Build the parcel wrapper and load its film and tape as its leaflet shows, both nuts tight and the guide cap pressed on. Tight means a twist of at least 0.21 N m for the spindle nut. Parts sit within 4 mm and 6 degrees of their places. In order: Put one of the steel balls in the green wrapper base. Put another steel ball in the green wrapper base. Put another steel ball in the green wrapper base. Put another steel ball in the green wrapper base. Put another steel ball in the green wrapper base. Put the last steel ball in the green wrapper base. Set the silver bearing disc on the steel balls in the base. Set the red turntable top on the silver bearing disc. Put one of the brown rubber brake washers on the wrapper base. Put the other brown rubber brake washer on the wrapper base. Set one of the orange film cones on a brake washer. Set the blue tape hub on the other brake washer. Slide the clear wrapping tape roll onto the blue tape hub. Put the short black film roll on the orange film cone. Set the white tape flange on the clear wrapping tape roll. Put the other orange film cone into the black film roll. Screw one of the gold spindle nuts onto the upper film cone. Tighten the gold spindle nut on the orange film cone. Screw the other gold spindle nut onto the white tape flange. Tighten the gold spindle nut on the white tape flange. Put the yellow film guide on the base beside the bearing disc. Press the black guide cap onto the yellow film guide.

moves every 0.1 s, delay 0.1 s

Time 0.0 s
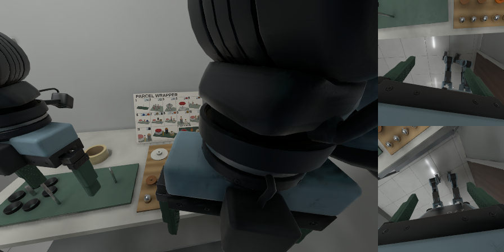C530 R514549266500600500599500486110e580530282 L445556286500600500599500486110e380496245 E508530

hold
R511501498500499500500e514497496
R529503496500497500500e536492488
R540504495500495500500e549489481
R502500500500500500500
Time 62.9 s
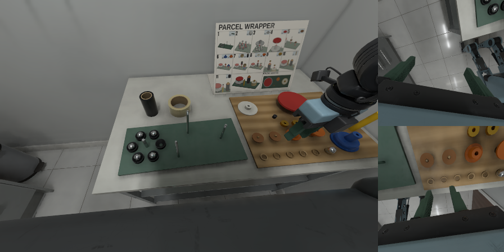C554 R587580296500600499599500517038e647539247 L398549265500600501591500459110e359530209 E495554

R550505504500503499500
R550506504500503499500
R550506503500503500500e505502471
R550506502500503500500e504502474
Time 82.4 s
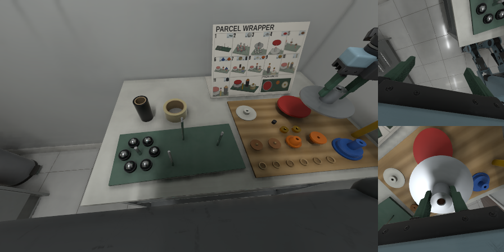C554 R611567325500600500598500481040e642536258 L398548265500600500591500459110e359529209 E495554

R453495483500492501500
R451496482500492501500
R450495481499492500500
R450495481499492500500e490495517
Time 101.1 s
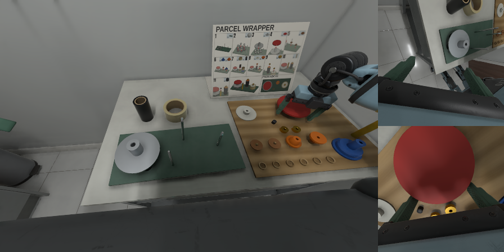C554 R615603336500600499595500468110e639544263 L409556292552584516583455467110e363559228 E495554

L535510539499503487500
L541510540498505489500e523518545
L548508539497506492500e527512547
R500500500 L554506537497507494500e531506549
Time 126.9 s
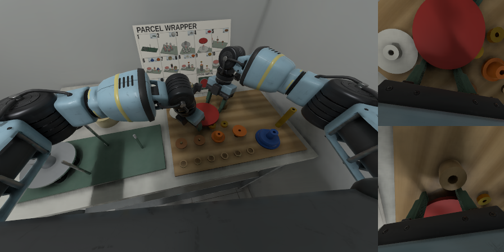C554 R531607351483597482571500430060e589552300 L508607327521595521572500430060e424552291 E495554

hold
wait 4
R499500500
L501499501
R498500499 L502499502
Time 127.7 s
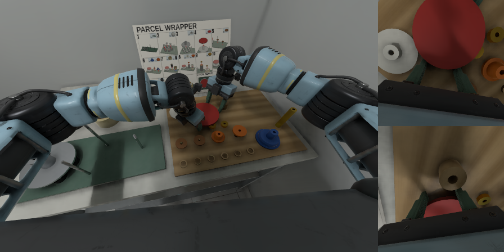C554 R531607351483597482571500430060e589552300 L508607327521595521572500430060e424552291 E495554

R499500498
R499500498 L502500501
hold
R498500498
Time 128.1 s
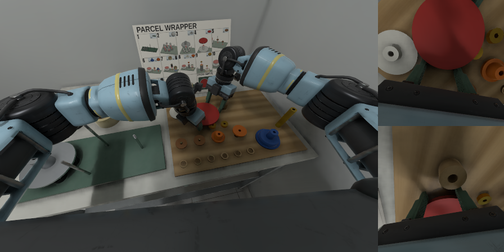C554 R531607351483597483571500430061e589552300 L509607327520596521572500430060e425552291 E495554

L502499502
R497500497
L502499503
hold
hold
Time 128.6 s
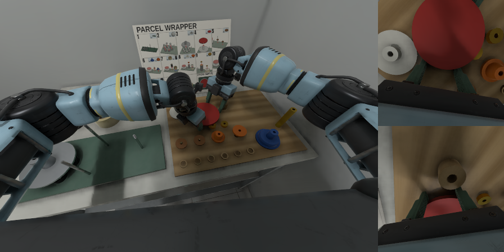C554 R531607350483597483571500430061e590552300 L509607327520596521571500430060e425552291 E495554

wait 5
R496500497 L502499503
hold
R495500496
L502498503
R495499496 L502497504
R496497497 L502496504
R496496496 L502495503
R496496496 L502494503
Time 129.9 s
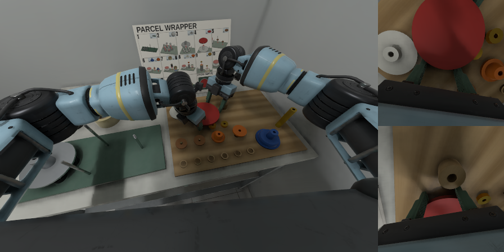C554 R531606350483597483571500430061e590552300 L509606327520596520571500430060e425551291 E495554

R496495497 L502493503
R495494497 L502492504
R495494496 L502492503
R495494496 L502492503
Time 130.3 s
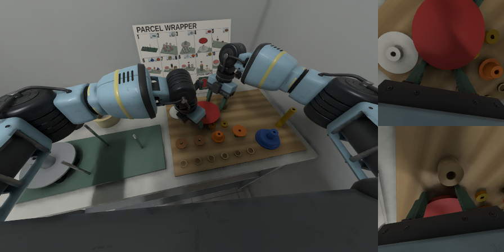C554 R531604350483597483571500430061e590551300 L509604327520596520571500430061e425550291 E495554

R495493496 L502491503
R495492496 L502492503
R496493496 L502493503
R496495497 L502494504
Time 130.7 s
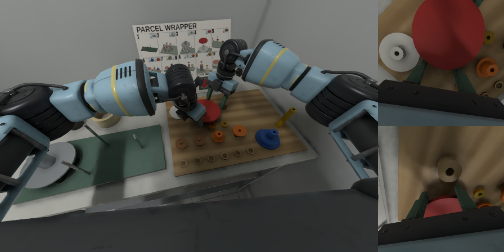C554 R531601350483597483571500430061e590549300 L509601327520596520571500430061e425549292 E495554

R496496497 L502494504
R495497497
L502497503
hold
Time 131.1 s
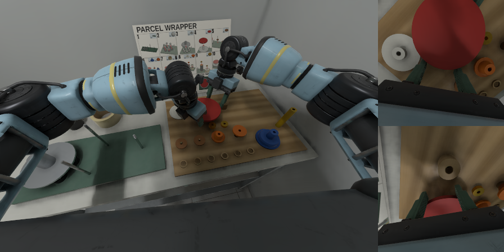C554 R531599350483597483571500430061e590549300 L509600327520596520571500430061e425548292 E495554

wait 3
R495499496 L502497503
R495498496 L502495503
R495496496 L502493503
R496495496 L503492503
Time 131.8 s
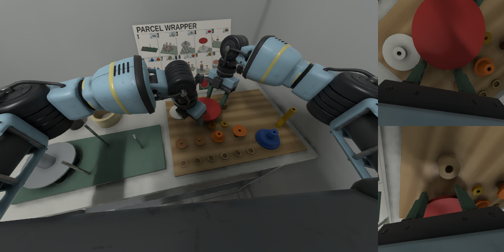C554 R531599350483597483571500430061e590548300 L509599327520596520571500430061e425547292 E495554

R496493496499500502500 L503491504502500500500
R495492496 L503490504
R495491496 L503489504
R494491496 L503489503
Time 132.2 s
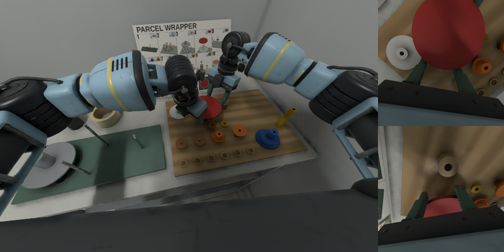C554 R531596350483597484571501429061e590547300 L509596328519596521571501430061e425545292 E495554

R495492497498499502500 L503490504501499500500
R495492497 L503491504
R495492496 L503490504
R495491496 L502490503
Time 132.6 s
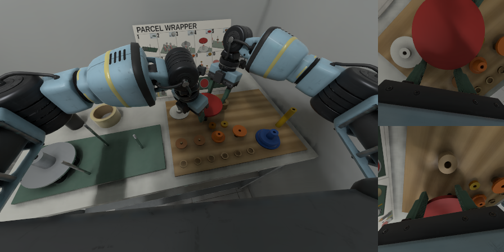C554 R531592351482597483571501430061e590545301 L509592328518596520571501430061e426543292 E495554

R495491496499500502500 L502490503502500500500
R495491496 L502490503
R495491496 L503490503
R495491496499499501500 L503491503
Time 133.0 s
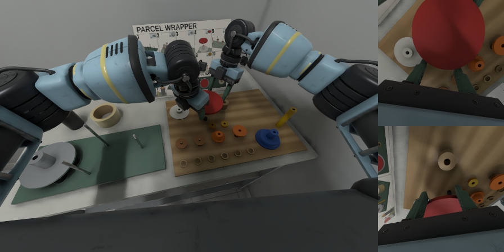C554 R531589350481597483571502429061e591544301 L509588328518596521571502430061e426541292 E495554

R495492496 L503492503
R495493496 L503492503501500500500
R495495496 L502493504
R495496496 L502495504
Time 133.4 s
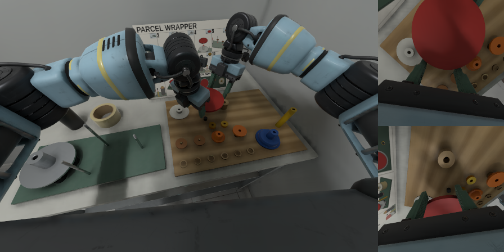C554 R531586350481597483571502430061e591543301 L509585328517596520571502430061e427539292 E495554

hold
L503498503
R495500496499499502500
hold
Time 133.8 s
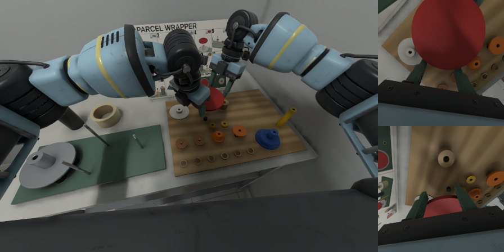C554 R531585350481597483571502429061e591542301 L509585328517596520571502430061e427539292 E495554

hold
R495498496 L503497503
R495497496 L503495503
R495495496 L503493503
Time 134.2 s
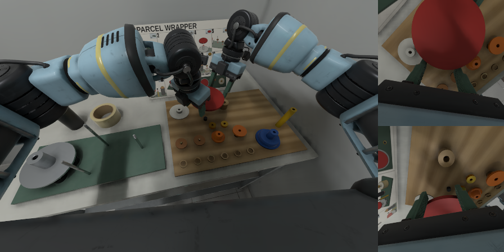C554 R531584350480597483571503430061e591542301 L509584328517596521571503430061e427539292 E495554

R495493496 L503492503
R495491496 L502491503
R495491497 L502490503
R495491497 L503490503
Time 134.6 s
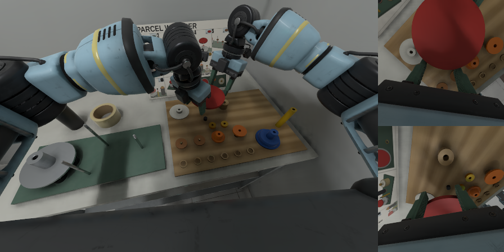C554 R531581350480597483571503430061e591541301 L509581327517596521571503430061e427537292 E495554

R495491496 L503490503
R495491496 L503489503
R495490496 L502489503
R495490496 L502490503
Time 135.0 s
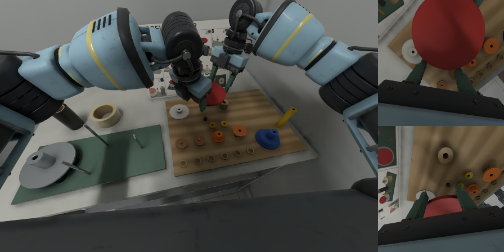C554 R531578350480597483571503430061e590539301 L509577328517596521571503430061e427535292 E495554

R495491496 L502490503
R495491496 L503490503
R495490496 L503489503
R495490496 L503490503
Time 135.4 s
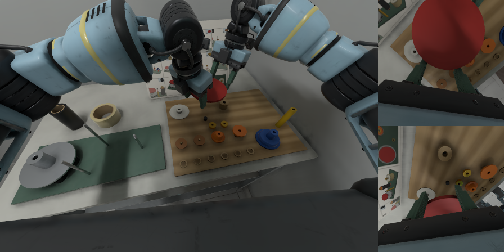C554 R531574350480597483571503429061e590537301 L509573327517596521571503430061e428533292 E495554

R495490496 L502490503
R495490497 L502490503
R495491497 L503490503
R495492497 L503491503
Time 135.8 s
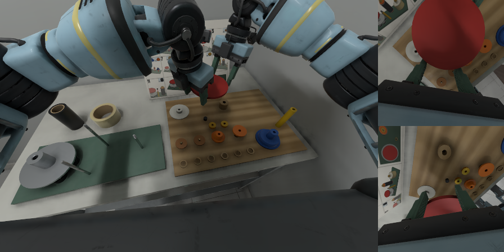C554 R531570350480597483571503430061e589535301 L509569327517596521571503430061e428531292 E495554

R495493496 L503492502
R495494496 L502494502
R495495496 L502495503
R495497497
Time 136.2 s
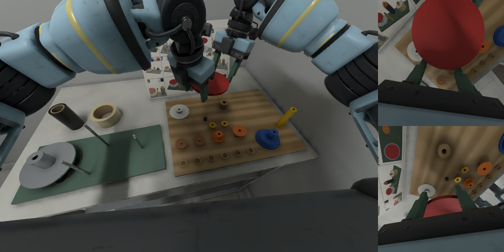C554 R531567350480597483571503430061e589534301 L509566327517596521571503430061e428530292 E495554

hold
hold
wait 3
B500501500
B499503500
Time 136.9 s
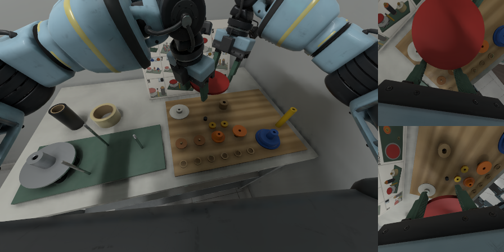C554 R531567350480597483571503430061e589534301 L509566327517596521571503430061e428529292 E495554

B498505500
L502499502 B498506500
B498507500
B497508500
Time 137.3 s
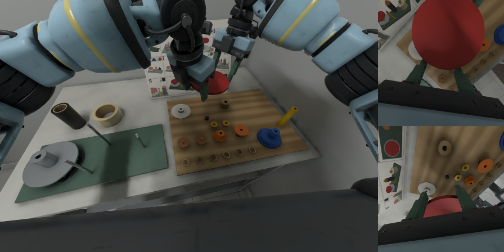C554 R531567350480597483571503430061e589534301 L509566327517596521571503430061e428529292 E495554

B497509500
B497510500
B496510500
B496509500
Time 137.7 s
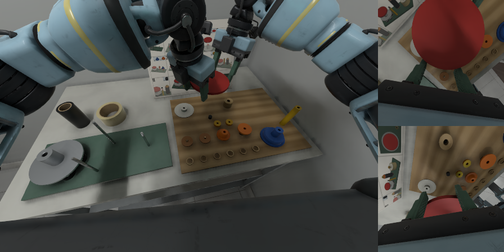C555 R531567350480597483571502430061e589534301 L509566327517596521571503430061e429529292 E495554

B497509500
B497509500
B497508500
B498507500
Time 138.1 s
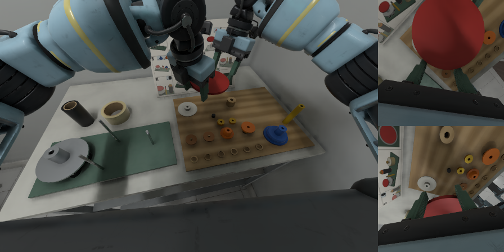C555 R531567350480597483571502430061e589534301 L509566327517596521571503430061e429529292 E495554

B498506500
B499504500
B499503500
hold
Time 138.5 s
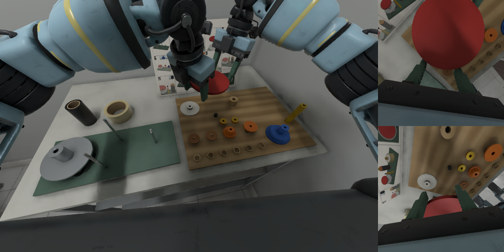C554 R531567350480597483571503430061e589534301 L509566327517596521571503430061e428529292 E495554

hold
B499502500
B498505500
B497508500
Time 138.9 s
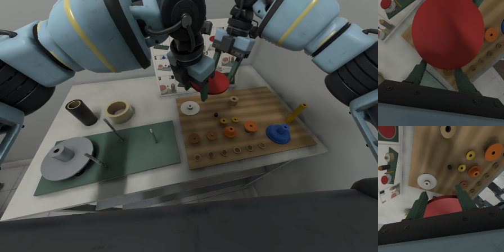C555 R531567350480597483571503430061e588534301 L509566327517596521571503430061e428529292 E495554

B497509500
B497509500
B497508500
B497508500
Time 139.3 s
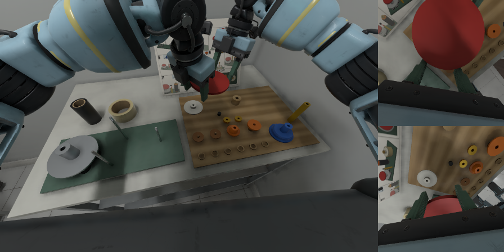C554 R531567350480597483571503430061e589534301 L509566327517596521571503430061e428529292 E495554

B498507500
B499505500
hold
hold
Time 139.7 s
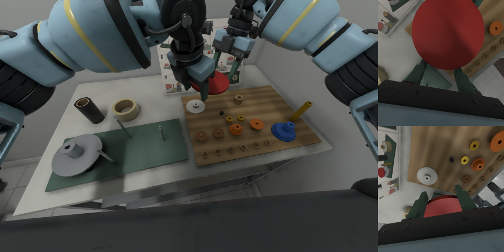C554 R531567350480597483571502430061e589534301 L509566327517596521571503430061e429529292 E495554

hold
hold
hold
hold
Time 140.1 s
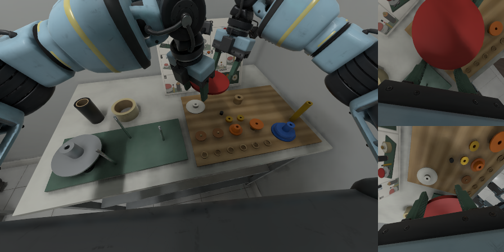C554 R531567350480597483571503430061e589534301 L509566327517596521571503430061e429529292 E495554

B500501500
B499502500
B498504500
B498506500
B498507500
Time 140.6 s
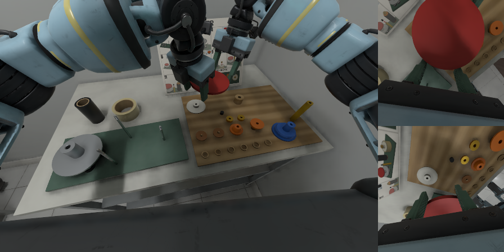C554 R531567350480597483571503430061e588534301 L509566327517596521571503430061e428529292 E495554

B498507500
B497508500
B497509500
B497510500
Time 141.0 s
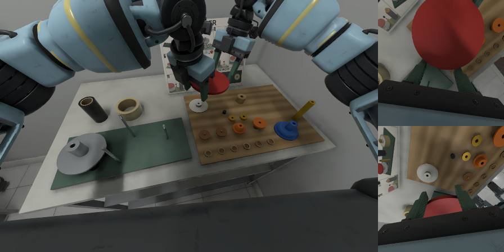C555 R531567350480597483571503430061e588534301 L509566327517596521571503430061e428529292 E495554

B497510500
B496510500
B496509500
B497508500
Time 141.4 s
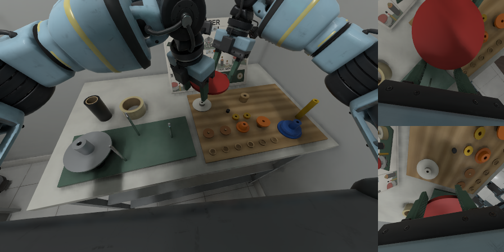C555 R531567350480597483571502430061e588534301 L509566327517596521571503430061e428529292 E495554

B498507500
B498506500
B498505500
B499504500
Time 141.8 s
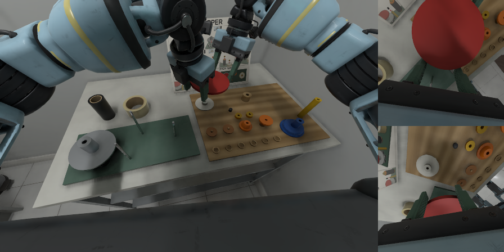C555 R531567350480597483571502430061e589534301 L509566327517596521571503430061e428529292 E495554

hold
B500501500
B499501500
B499503500
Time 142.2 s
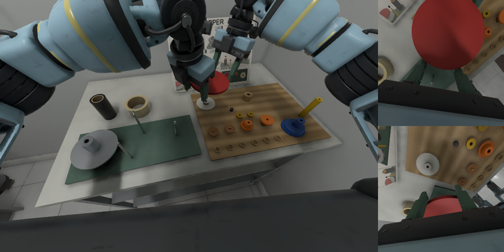C555 R531567350480597483571503430061e589534301 L509566327517596521571503430061e428529292 E495554

B498504500
B498506500
B498507500
B498508500
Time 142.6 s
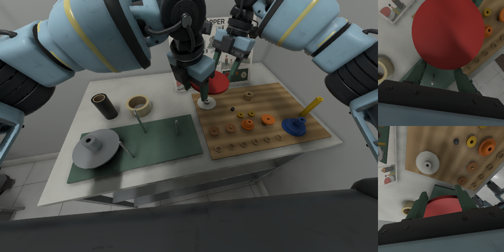C554 R531567350480597483571503430061e588534301 L509566327517596521571503430061e428529292 E495554

B497508500
B497509500
B496510500
B496510500
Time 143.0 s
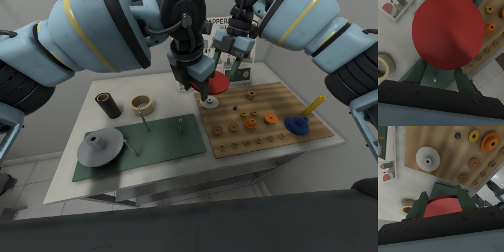C554 R531567350480597483571503430061e588534301 L509566327517596521571503430061e428529292 E495554

B497509500
B497509500
B497508500
B498508500
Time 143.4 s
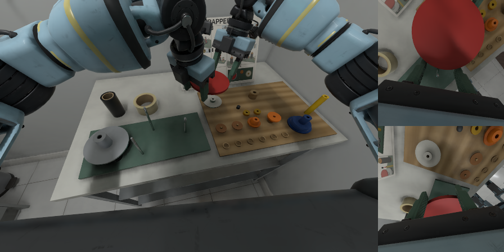C555 R531567350480597483571503430061e588534301 L509566327517596521571503430061e428529292 E495554

B498507500
B498505500
B499503500
hold
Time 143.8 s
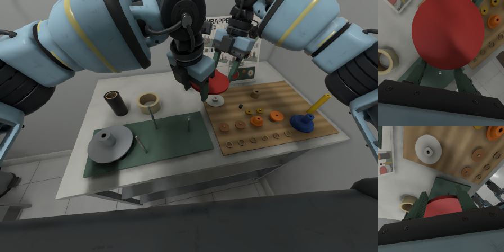C554 R531567350480597483571502430061e589534301 L509566327517596521571503430061e429529292 E495554

B500501500
B499501500
B499503500
B498504500
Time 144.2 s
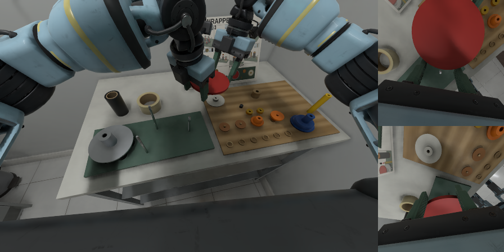C555 R531567350480597483571503430061e588534301 L509566327517596521571503430061e428529292 E495554

B498506500
B498507500
B497508500
B497509500
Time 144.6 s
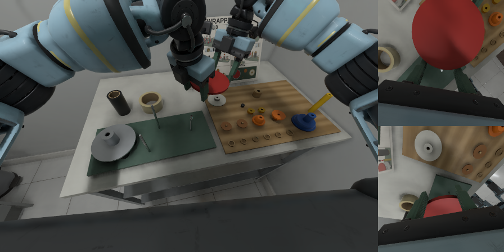C554 R531567350480597483571503430061e588534301 L509566327517596521571503430061e428529292 E495554

B497509500
B497509500
B497510500
B497510500
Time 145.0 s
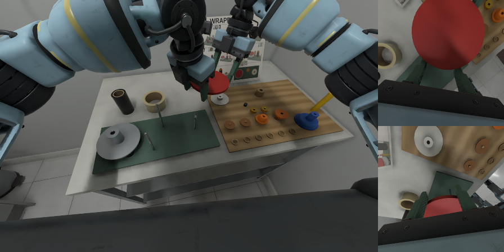C554 R531567350480597483571503430061e588534301 L509566327517596521571503430061e428529292 E495554

B497509500
B497508500
B497507500
B497506500
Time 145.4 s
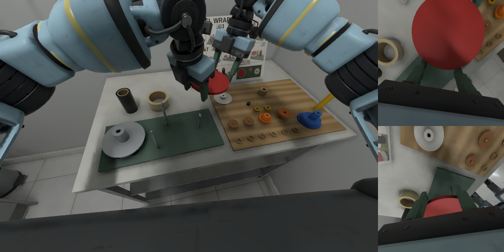C554 R531567350480597483571503430061e588534301 L509566327517596521571503430061e428529292 E495554

B498505500
B499504500
hold
hold
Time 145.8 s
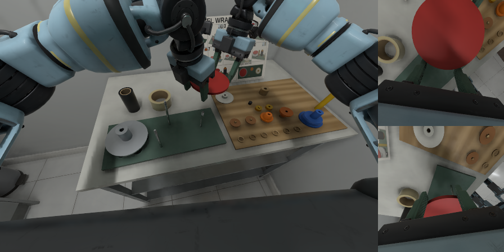C554 R531567350480597483571503430061e589534301 L509566327517596521571503430061e428529292 E495554

B500501500
B499503500
B498505500
B498506500
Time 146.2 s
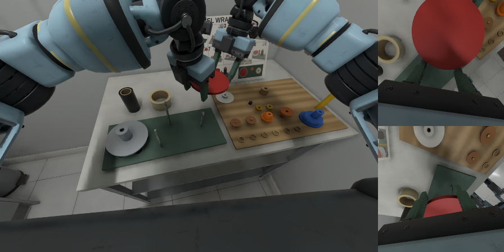C555 R531567350480597483571503430061e588534301 L509566327517596521571503430061e428529292 E495554

B498507500
B497508500
B497509500
B497509500
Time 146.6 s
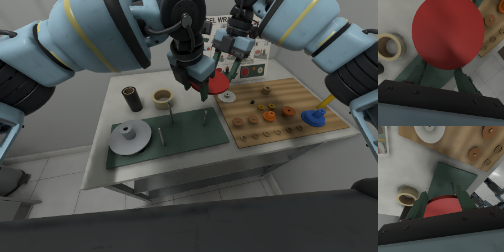C555 R531567350480597483571503430061e588534301 L509566327517596521571503430061e428529292 E495554

B497509500
B496509500
B496509500
B497509500
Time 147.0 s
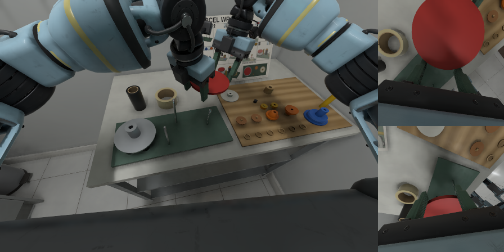C555 R531567350480597483571503430061e588534301 L509566327517596521571503430061e428529292 E495554

B498509500
B498508500
B498506500
B498504500
